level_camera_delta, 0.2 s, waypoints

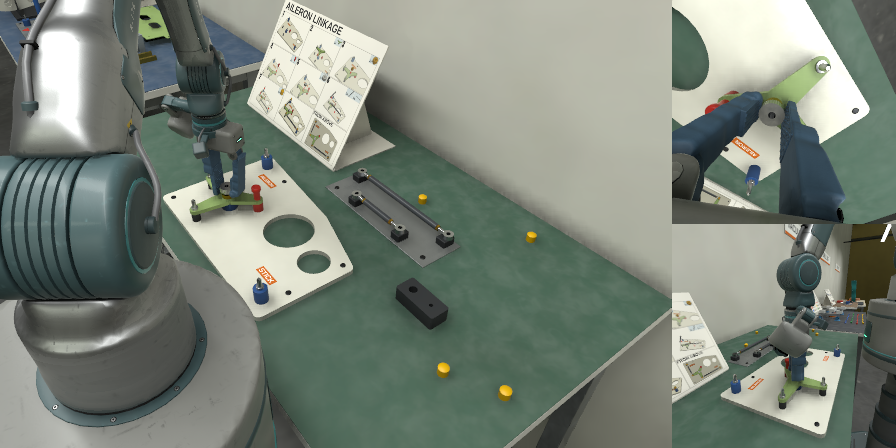R -241 633 890, 0 100 -1, -92 0 39, 28. Base. Camera 684, 0 64 77, 100 1 0

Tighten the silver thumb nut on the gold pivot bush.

R505501505501561499472 B500500500
